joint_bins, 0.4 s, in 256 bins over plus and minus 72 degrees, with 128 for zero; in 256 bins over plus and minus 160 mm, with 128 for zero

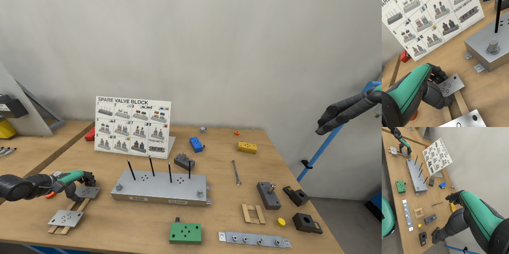R joints 17 66 50 133 108 -114 12, 271 -326 392, 0 0 -100, 86 50 0, 96, tips 15 -12 123, 21 106 124, 4 106 125, -13 107 122, -28 104 102. L joints 53 82 -72 102 75 -30 15, 480 366 20, -3 -11 -99, -98 19 1, 49, tips 15 -18 124, 21 -79 125, 4 -84 125, -12 -83 122, -27 -83 110. Torso joints 266. Base. Camera 136 -10 539, 82 -10 -56, -11 -99 1

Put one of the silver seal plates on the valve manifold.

128 128 128 128 128 128 128 255 128 128 128 128 128 128 128 128 128 128 128 128 128 128 128 128 127 128 126 128 127 127 134 127 141 130 128 125 129 128 131 128 128 130 128 128 130 128 128 128 128 128
